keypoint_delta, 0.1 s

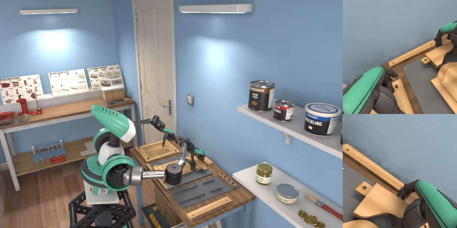R 161 1034 1631, 2 100 6, 88 -5 47, 40, tips 15 19 124, 23 73 125, 7 74 125, -10 43 56, -22 42 51. L -33 976 1784, 5 96 -26, -88 -8 -47, 72, tips 15 12 123, 15 -106 124, 6 -44 74, -10 -40 66, -22 -39 59. Base. Camera 1089, -1 38 93, 100 2 0

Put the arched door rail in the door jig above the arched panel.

R492506518513500507487501493t501519496i499490498m500490497r500500500l501499501 L500500500496499498504500502t500500500i501501500m500500500r500500500l500500500
